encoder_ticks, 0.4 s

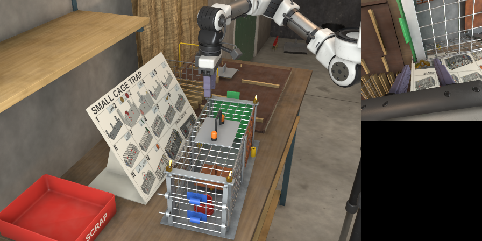R joints 34 112 -79 111 -66 92 73, 635 190 185, 0 0 -100, -11 99 0, 50. Torso joints 583. Base. Camera 258 1240 732, 36 -78 -51, -91 -40 -2
2434,3318,1148,3306,1296,3095,2873,50,583,0,0,2048

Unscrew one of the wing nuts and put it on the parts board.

2435,3314,1141,3311,1290,3088,2875,50,583,0,0,2048
